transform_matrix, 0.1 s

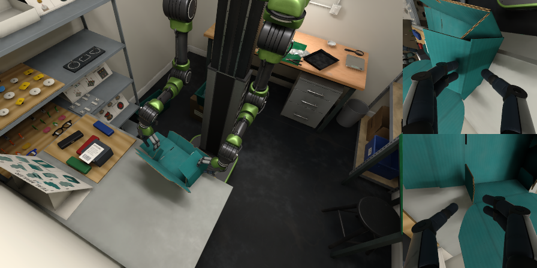R 463 -182 932, 19 34 -92, 5 93 35, 45, tips 0 -31 145, 12 31 146, -12 32 146. L 412 120 884, 15 -69 -70, 4 72 -70, 41, tips 0 30 146, 12 -29 147, -12 -28 147. Base. Camera 959 331 1979, -55 -24 -80, -48 88 6
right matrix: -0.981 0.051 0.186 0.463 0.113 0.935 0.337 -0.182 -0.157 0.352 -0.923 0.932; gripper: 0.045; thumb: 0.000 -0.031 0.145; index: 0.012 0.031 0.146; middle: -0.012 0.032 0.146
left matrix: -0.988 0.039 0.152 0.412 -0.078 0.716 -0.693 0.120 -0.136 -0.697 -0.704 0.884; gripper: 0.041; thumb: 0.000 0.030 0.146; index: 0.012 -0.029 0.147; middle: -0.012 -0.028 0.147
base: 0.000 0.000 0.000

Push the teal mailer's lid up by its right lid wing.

right matrix: -0.995 0.074 0.069 0.460 0.084 0.984 0.158 -0.165 -0.056 0.163 -0.985 0.923; gripper: 0.042; thumb: 0.000 -0.028 0.145; index: 0.012 0.029 0.146; middle: -0.012 0.029 0.146
left matrix: -0.987 0.040 0.153 0.412 -0.078 0.720 -0.689 0.120 -0.138 -0.692 -0.708 0.882; gripper: 0.037; thumb: 0.000 0.030 0.145; index: 0.012 -0.021 0.146
